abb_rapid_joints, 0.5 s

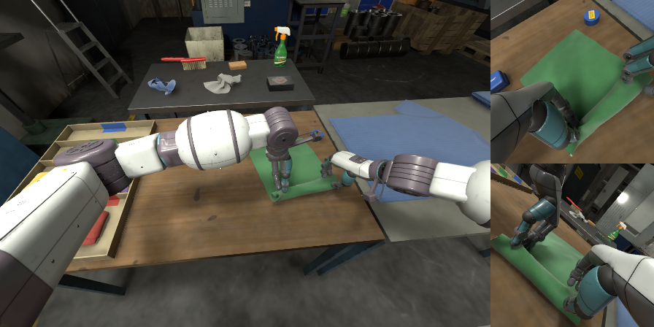R joints 52 88 -55 131 30 -34 52, 554 -351 860, 17 2 -99, 93 33 16, 23, tips 21 36 153, 30 80 155, 6 80 155. L joints 92 15 -83 103 64 -89 86, 548 -177 849, -55 -9 -83, -84 4 55, 0, tips 23 -45 154, 31 -66 154, 6 -64 153. Torso joints 454. Base. Head -6 50. Camera 205 -8 1406, 63 -6 -77, -10 -100 0
T_ROB_R: MoveAbsJ [51.8,87.7,-54.6,130.9,29.9,-33.8,51.7], vmax, fine, tool0;
T_ROB_R: g_MoveTo 22.9;
T_ROB_R: Set_thumb [21.4,36.4,153.2];
T_ROB_R: Set_index [29.9,79.5,154.5];
T_ROB_R: Set_middle [5.8,79.7,154.6];
T_ROB_L: MoveAbsJ [91.8,15.5,-83.1,102.8,64.1,-89.4,86.0], vmax, fine, tool0;
T_ROB_L: g_MoveTo 0.0;
T_ROB_L: Set_thumb [22.7,-45.0,153.5];
T_ROB_L: Set_index [30.8,-65.8,154.2];
T_ROB_L: Set_middle [6.0,-63.9,152.8];
Set_torso [454.1];
Set_base [0.0,0.0,0.0];
Set_head [-5.7,50.5];

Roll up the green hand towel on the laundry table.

T_ROB_R: MoveAbsJ [47.3,90.0,-56.6,132.0,5.0,-28.5,71.7], vmax, fine, tool0;
T_ROB_R: g_MoveTo 40.4;
T_ROB_R: Set_thumb [21.3,27.3,153.2];
T_ROB_R: Set_index [29.9,89.0,154.5];
T_ROB_R: Set_middle [5.8,87.9,154.6];
T_ROB_L: Set_thumb [24.3,-74.4,141.3];
T_ROB_L: Set_index [28.8,-48.4,146.8];
T_ROB_L: Set_middle [6.7,-59.3,150.5];
Set_base [-0.1,0.0,0.0];
